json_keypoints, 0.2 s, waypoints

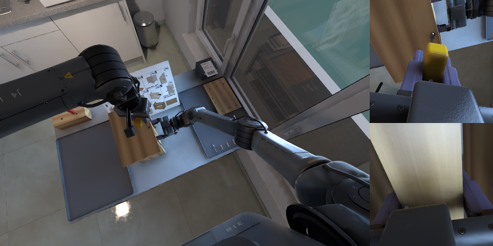R 478 61 196, 6 100 0, 100 -6 0, 74. L 457 41 427, 0 0 -100, -45 -89 0, 26. Base. Camera 208 -21 965, 30 -13 -94, -40 -92 0
{"right": {"points": [471.3, -59.0, 196.1, 431.3, 63.6, 196.6, 525.5, 58.0, 196.4]}, "left": {"points": [457.2, 40.6, 546.6, 447.2, 20.6, 426.5, 467.6, 61.3, 426.7]}, "base": [0.0, 0.0, 0.000]}

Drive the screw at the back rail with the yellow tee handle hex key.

{"right": {"points": [474.3, -60.1, 196.1, 436.0, 61.2, 196.5, 520.4, 58.5, 196.4]}, "left": {"points": [457.6, 40.5, 547.0, 453.3, 31.9, 427.0, 462.3, 49.8, 427.1]}, "base": [0.2, 0.1, 0.000]}
